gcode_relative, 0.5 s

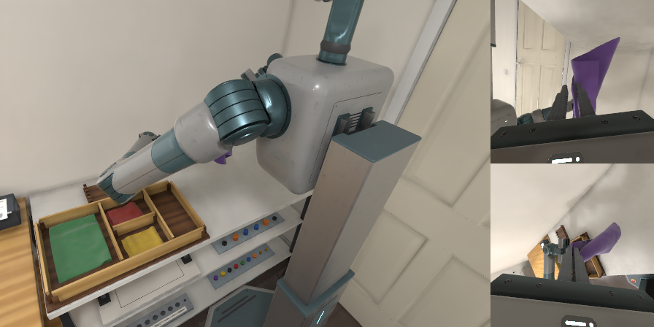R 545 -92 408, 32 61 -73, -53 -52 -67, 3. L 511 7 242, -41 -90 -14, 89 -36 -27, 21. Base. Camera -319 550 855, 62 -56 -56, -60 -79 12

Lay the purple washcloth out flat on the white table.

T1 G91 G1 X0.0 Y0.0 Z0.0 A0.0 B0.0 C0.0 S0.4
T2 G91 G1 X-6.1 Y-13.3 Z-2.1 A0.0 B0.0 C0.0 S16.5
